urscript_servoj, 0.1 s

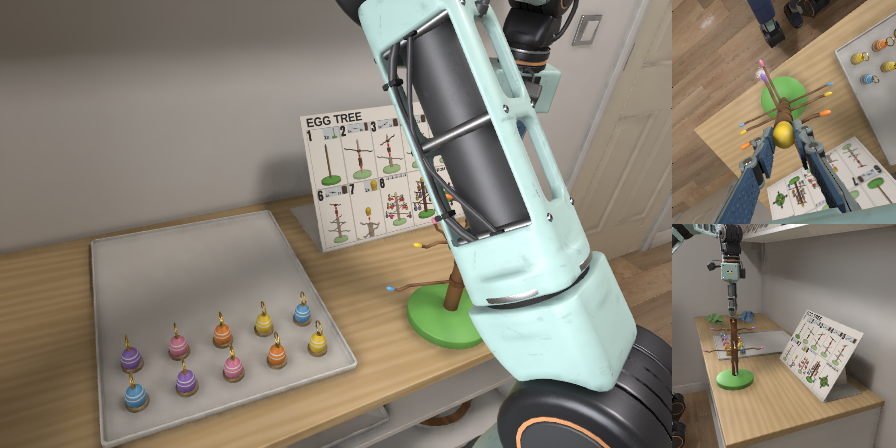R joints -22 42 -83 100 43 78 130, 413 -257 1069, 0 0 -100, 33 94 0, 28. Torso joints 356. Base. Camera -60 279 1424, 72 -41 -57, -45 -89 7
servoj([-0.3906, 0.7354, -1.4565, 1.7440, 0.7491, 1.3627, 2.2674])
rq_move(204)
set_torso([0.356])
set_base([0.000, 0.000, 0.0000])

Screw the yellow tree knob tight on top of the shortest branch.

servoj([-0.3904, 0.7369, -1.4578, 1.7439, 0.7507, 1.3639, 2.2745])
rq_move(174)
